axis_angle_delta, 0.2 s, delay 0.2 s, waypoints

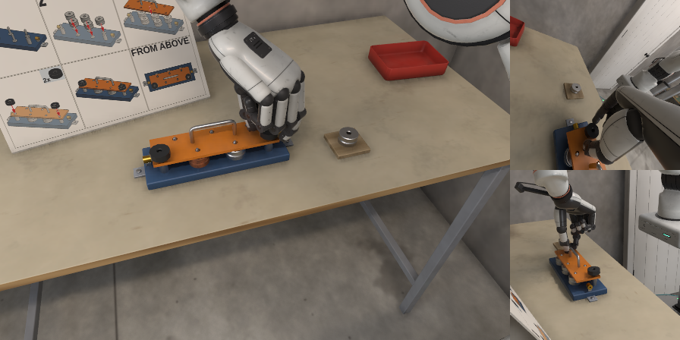R 624 143 71, -1 1 -100, -76 -65 0, 24, tips 21 34 177, 21 99 178, 9 61 105, -14 57 94, -30 56 84. Camera 139 359 507, 65 -25 -72, -36 -93 0

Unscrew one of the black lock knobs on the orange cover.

position: 0.0 0.0 0.0; gripper: 1.6; thumb: 0.0 0.6 0.0; index: 0.0 -0.5 0.0; middle: 0.0 0.0 0.0; little: 0.0 0.0 0.0
